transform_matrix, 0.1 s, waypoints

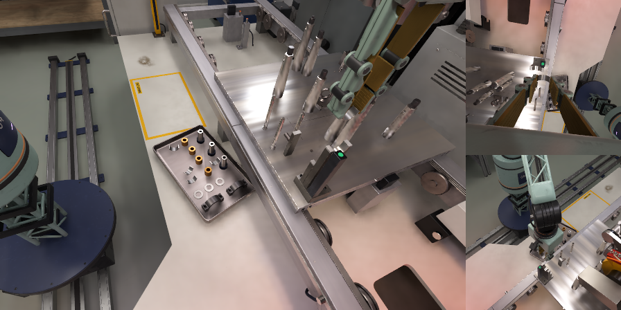R 804 -410 487, -2 1 -100, -100 -1 2, 35. Base. Camera 473 -614 727, 31 53 -79, 91 -39 9
matrix: 0.005 -1.000 -0.019 0.804 -1.000 -0.005 0.008 -0.410 -0.008 0.019 -1.000 0.487; gripper: 0.035
base: 0.000 0.000 0.000

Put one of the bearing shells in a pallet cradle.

matrix: 0.006 -1.000 -0.004 0.812 -1.000 -0.006 -0.002 -0.416 0.002 0.004 -1.000 0.486; gripper: 0.031
